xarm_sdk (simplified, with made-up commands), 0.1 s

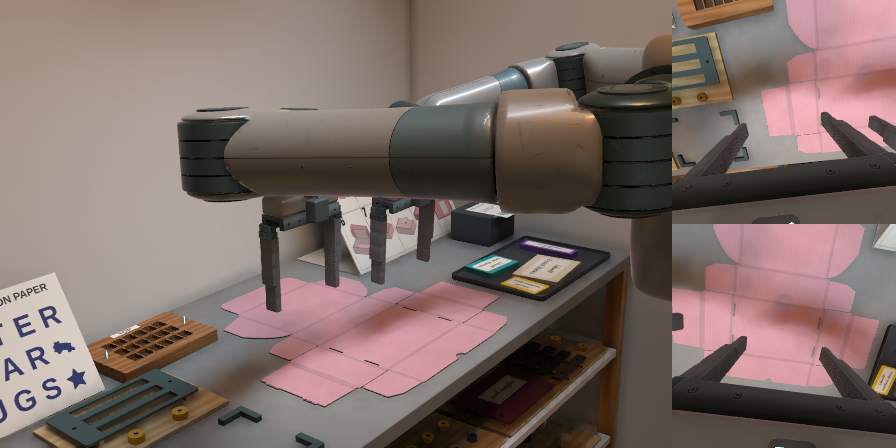R 638 -107 132, 7 1 -100, 5 -100 0, 128. L 651 124 153, 0 3 -100, 5 -100 -3, 128. Base. Camera -241 964 646, 66 -69 -30, -73 -69 -4
right.set_servo_cartesian([638.0, -107.0, 132.4, -179.9, -4.2, 3.1])
right.set_gripper_position(850)
left.set_servo_cartesian([651.5, 124.3, 153.3, -178.2, 0.2, 3.0])
left.set_gripper_position(850)
base.move(0.0, 0.0, 0.0)

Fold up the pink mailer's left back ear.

right.set_servo_cartesian([638.8, -107.8, 115.5, -179.9, -4.2, 3.1])
left.set_servo_cartesian([663.3, 125.1, 137.4, -178.1, 0.2, 3.0])
base.move(0.0, -0.1, 0.0)
